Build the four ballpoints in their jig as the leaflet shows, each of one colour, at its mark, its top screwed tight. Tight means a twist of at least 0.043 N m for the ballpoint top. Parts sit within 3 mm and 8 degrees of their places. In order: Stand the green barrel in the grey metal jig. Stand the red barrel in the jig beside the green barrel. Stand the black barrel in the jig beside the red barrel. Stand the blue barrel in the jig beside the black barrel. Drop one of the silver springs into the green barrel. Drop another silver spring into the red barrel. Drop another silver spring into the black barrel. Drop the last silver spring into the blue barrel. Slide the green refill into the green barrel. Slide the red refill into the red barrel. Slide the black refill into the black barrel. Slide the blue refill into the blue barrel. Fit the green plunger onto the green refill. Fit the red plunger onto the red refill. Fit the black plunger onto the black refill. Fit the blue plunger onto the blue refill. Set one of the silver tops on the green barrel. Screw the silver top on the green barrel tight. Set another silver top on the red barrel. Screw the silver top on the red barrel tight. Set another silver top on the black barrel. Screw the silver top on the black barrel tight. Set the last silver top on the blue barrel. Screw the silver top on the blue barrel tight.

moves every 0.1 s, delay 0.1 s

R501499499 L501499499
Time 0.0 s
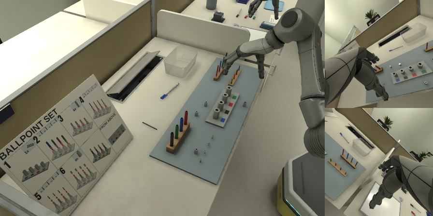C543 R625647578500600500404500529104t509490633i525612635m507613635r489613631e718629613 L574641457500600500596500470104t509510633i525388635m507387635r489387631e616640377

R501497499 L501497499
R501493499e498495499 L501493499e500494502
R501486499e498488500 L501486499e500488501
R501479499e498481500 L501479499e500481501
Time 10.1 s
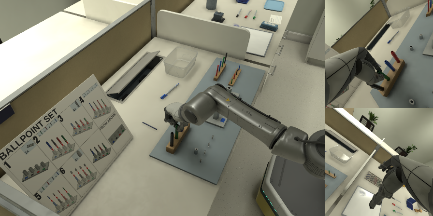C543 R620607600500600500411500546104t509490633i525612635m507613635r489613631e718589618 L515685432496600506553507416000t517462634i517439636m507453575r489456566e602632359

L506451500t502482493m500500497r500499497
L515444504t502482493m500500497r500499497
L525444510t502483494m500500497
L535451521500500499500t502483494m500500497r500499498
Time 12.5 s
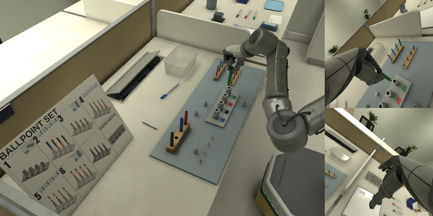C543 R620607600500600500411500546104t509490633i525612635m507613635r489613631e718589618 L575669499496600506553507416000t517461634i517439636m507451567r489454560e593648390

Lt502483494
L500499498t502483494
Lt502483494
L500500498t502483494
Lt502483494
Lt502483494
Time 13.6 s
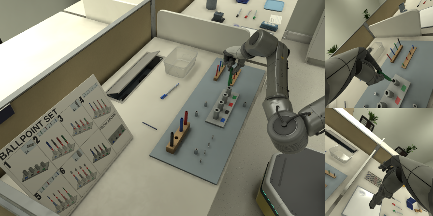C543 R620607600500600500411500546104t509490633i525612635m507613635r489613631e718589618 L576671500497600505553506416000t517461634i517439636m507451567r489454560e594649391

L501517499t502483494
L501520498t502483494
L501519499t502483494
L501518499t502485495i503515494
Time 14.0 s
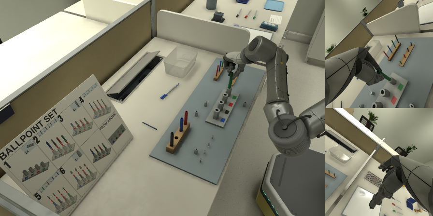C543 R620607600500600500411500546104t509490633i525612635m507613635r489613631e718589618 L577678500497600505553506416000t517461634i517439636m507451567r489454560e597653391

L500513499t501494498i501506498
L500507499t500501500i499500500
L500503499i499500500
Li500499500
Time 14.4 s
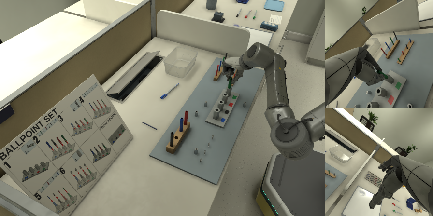C543 R620607600500600500411500546104t509490633i525612635m507613635r489613631e718589618 L577684500497600505553506416002t516463634i517438636m507451567r489454560e599656390

Lt500500499
Lt500502500i500498500
L501499499t499506500i499493499m500500502r500501502
Lt499506500m500501505r500501506
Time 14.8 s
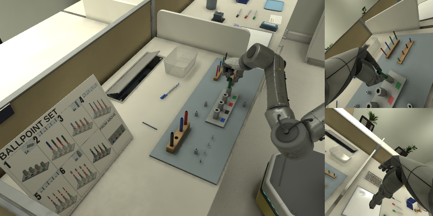C543 R620607600500600500411500546104t509490633i525612635m507613635r489613631e718589618 L577684500497600505553506416004t516464634i517436636m507451567r489454560e599656390

Lt499503500m500503506r500501506
L501492499i500499500m499501507r500501506
L500480499t500499500r500501505
L493469493m500499505r500501504
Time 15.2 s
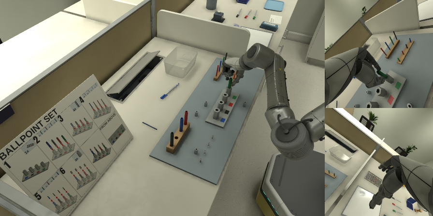C543 R620607600500600500411500546104t509490633i525612635m507613635r489613631e718589618 L577684500497600505553506416011t515469634i516430635m507454574r489455567e599656390

L484464483m500500502
L471468471m500500502
L461478461m500500502
L455488455501500499500r500500501
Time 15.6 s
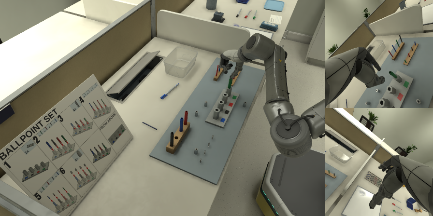C543 R620607600500600500411500546104t509490633i525612635m507613635r489613631e718589618 L571671494496600505553506416010t515468634i517430635m507453578r489456571e594647385

L453495453
L452499453
L452502454
L453505454500499501500
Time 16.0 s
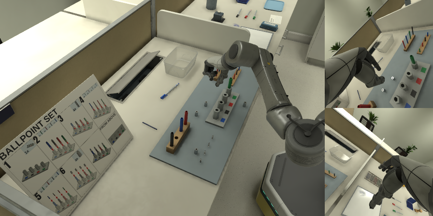C543 R620607600500600500411500546104t509490633i525612635m507613635r489613631e718589618 L551668476497600506553506415010t515468634i517430635m507453580r489456572e596635370

L453508454
L457510457
L461512461
L471513470
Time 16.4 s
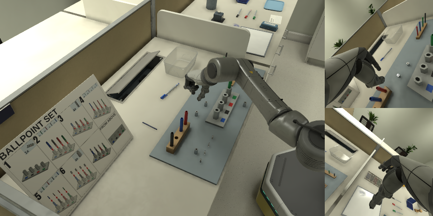C543 R620607600500600500411500546104t509490633i525612635m507613635r489613631e718589618 L532671458497600506553507416010t515468634i517430635m507453580r489456572e598629362

L481513480
L490510490500500501500
L497505496
hold
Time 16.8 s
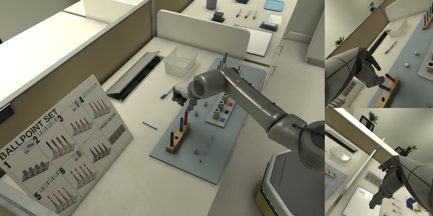C543 R620607600500600500411500546104t509490633i525612635m507613635r489613631e718589618 L522677448497600506553507416010t515468634i517430635m507453580r489456572e599628361

hold
hold
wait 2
L502499501
hold
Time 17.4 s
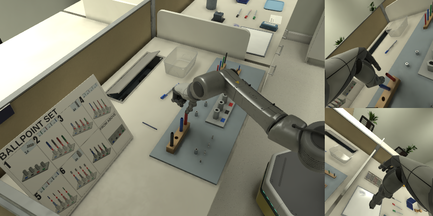C543 R620607600500600500411500546104t509490633i525612635m507613635r489613631e718589618 L522677448496600506554507416010t515468634i517430635m507453580r489456572e599628361

L502499501
hold
hold
L505508502
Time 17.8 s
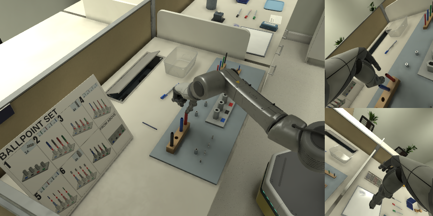C543 R620607600500600500411500546104t509490633i525612635m507613635r489613631e718589618 L523677449496600506553507416010t515468634i517430635m507453580r489456572e599628361

L508518504
L507524503
L503522501t500499500
L501514500t501496500i500504500
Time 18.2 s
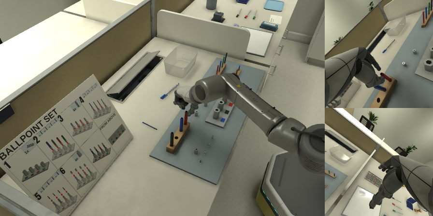C543 R620607600500600500411500546104t509490633i525612635m507613635r489613631e718589618 L525683450497600506553507416010t515468634i517430635m507453580r489456572e600632362

hold
L501499499500499500500t500496500i500504500
Lt500497500i500504500
Lt500497500i500504500
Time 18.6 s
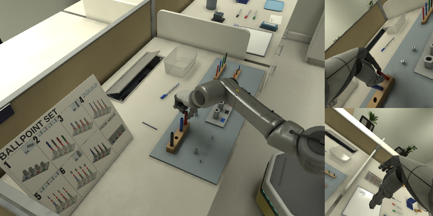C543 R620607600500600500411500546104t509490633i525612635m507613635r489613631e718589618 L524687450497600506554507416005t516465634i517434635m507453580r489456572e600634362

Lt501497500i501504500
Lt500501500i500501500
Lt500494498i501506498m500500499r500500499
L501497500t501487496i502512495m500500497r500500497
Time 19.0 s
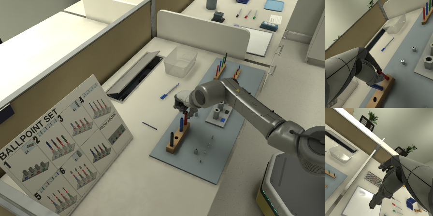C543 R620607600500600500411500546104t509490633i525612635m507613635r489613631e718589618 L525687450497600506554507416002t516463634i517437636m507453580r489456572e600634362

L501491500t502483494i503516494m500500496
L501481500t501484494i502514494r500500497
L501468500t501484495i502514495m500500497r500500497e494482497
L503458502t501485495m500500497r500500497
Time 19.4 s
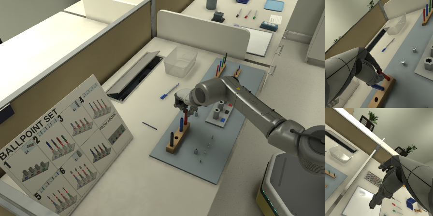C543 R620607600500600500411500546104t509490633i525612635m507613635r489613631e718589618 L525684450497600506554507416000t517461634i517438635m507453576r489456568e600632362

L513454509t501485495m500500497r500500497
L525457520t501485495i503515494m500500497r500499497
L537468530t501485495m500500497r500499497
L543480536t501485495m500500497r500499497
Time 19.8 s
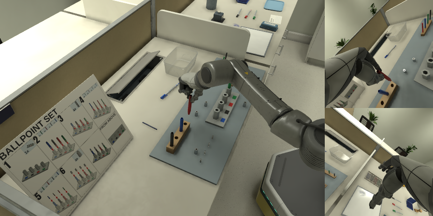C543 R620607600500600500411500546104t509490633i525612635m507613635r489613631e718589618 L529667454496600506554507416000t517461634i518438635m507453573r489456564e598624360

L547491539t502485495m500500497
L548497539t502485495m500499497r500499498
L547502539t502485495
L546506538500500500500t502485495m500499499r500499499
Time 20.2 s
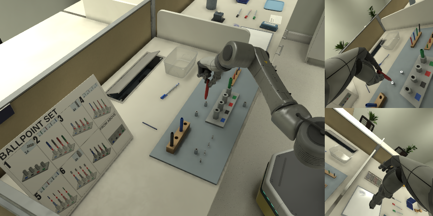C543 R620607600500600500411500546104t509490633i525612635m507613635r489613631e718589618 L548662469496600506554507416000t517461634i518439635m507452569r489455561e596628364

L542509535t502485495
L537512529t502485495
L526514520t502485495
L517513512
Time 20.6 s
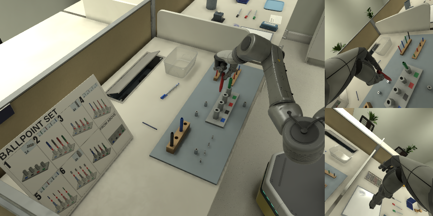C543 R620607600500600500411500546104t509490633i525612635m507613635r489613631e718589618 L564665484496600506555507417000t517461634i518439635m507451568r489454560e595638374

L508508505
hold
hold
hold
